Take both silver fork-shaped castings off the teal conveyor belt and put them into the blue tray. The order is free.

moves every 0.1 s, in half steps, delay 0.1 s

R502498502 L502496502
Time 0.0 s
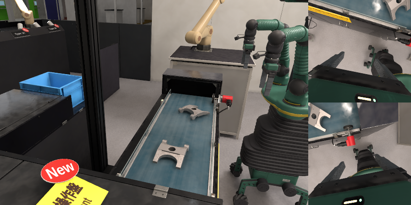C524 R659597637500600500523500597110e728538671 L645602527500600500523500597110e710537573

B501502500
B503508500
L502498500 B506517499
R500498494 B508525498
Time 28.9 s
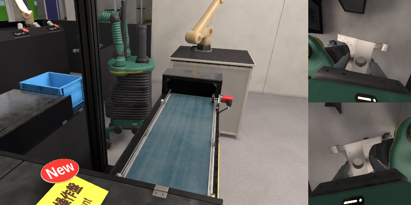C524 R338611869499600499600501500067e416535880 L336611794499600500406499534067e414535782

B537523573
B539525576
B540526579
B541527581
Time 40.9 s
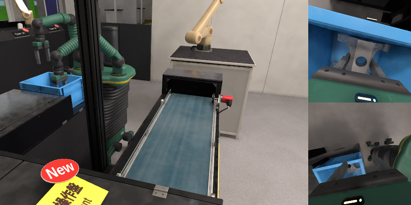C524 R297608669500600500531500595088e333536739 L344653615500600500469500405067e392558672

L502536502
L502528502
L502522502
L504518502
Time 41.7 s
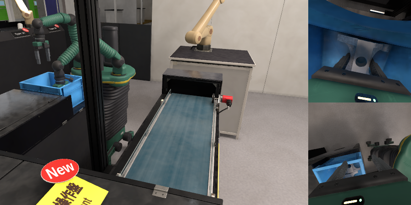C524 R297607669500600500531500595088e333536739 L345667615500600500469500405067e389562669

hold
R502496502 L502492502
hold
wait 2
L502492502
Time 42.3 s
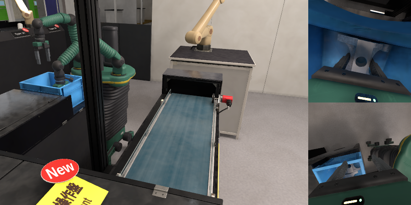C524 R297608669500600500531500595088e333536739 L345667615500600500469500405067e389562669

hold
hold
hold
L502496502500500500521
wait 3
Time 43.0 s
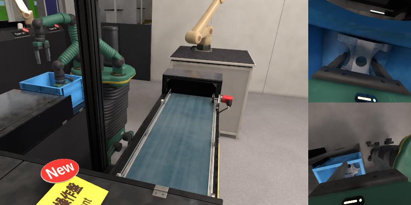C524 R297608669500600500531500595088e333536739 L345667615500600500469500405088e389562669

L502494500
L502474500
L502450500
L502422500
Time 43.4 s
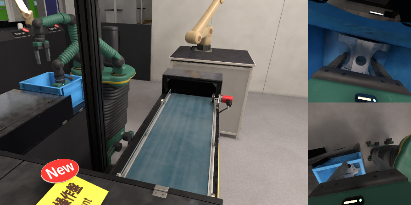C524 R297608669500600500531500595088e333536739 L345664615500600500469500405088e389561669

L502400500
L502390502
L502390502
L502388502
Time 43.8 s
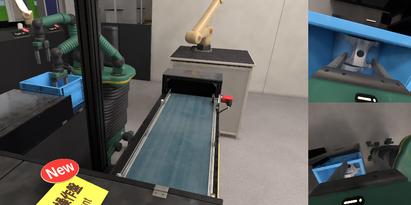C524 R297608669500600500531500595088e333536739 L345644615500600500469499405088e393556673

L506386500
L514386502
L526392507
L552410511
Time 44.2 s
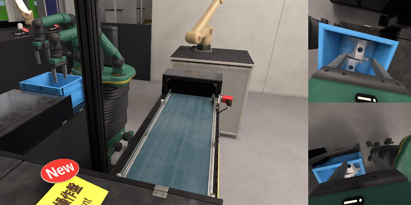C524 R297608669500600500531500595088e333536739 L346621615500600499469499405088e395552676

L578430516
L596448520
L596460520
L578474516
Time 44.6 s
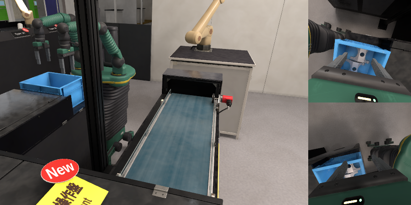C524 R297608669500600500531500595088e333536739 L362607619500600499469499405088e404545683

L552484511
L526492507
hold
hold
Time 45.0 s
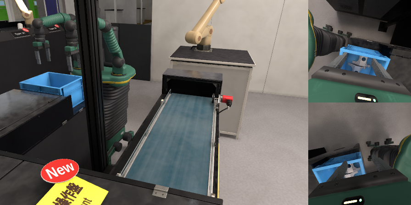C524 R297608669500600500531500595088e333536739 L371605620500600500469500405088e411541688

hold
hold
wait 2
L500498500
hold
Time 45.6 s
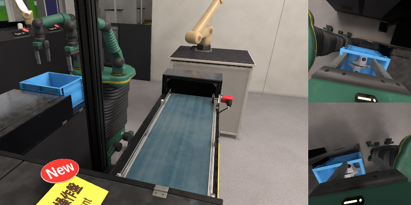C524 R297608669500600500531500595088e333536739 L371605620500600500469500405088e411541688

hold
hold
hold
hold
